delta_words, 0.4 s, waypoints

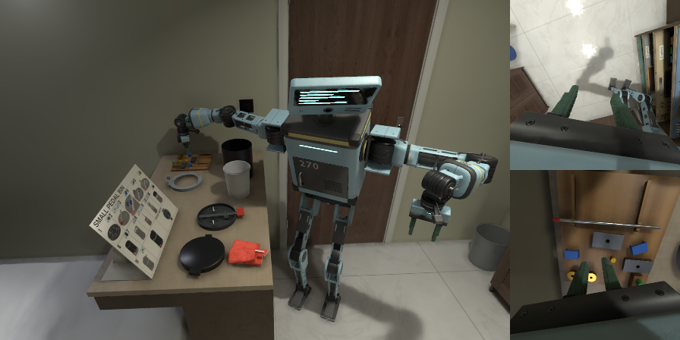R -465 816 1697, 0 100 4, 30 4 -95, 25. L 546 732 788, -1 100 0, -87 -1 50, 60. Base. Camera 1773, -2 50 87, 100 5 0

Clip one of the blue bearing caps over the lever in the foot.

R up 11 away 14 tipaway 4 ccw 34 tipright 3 L right 0 B501500500
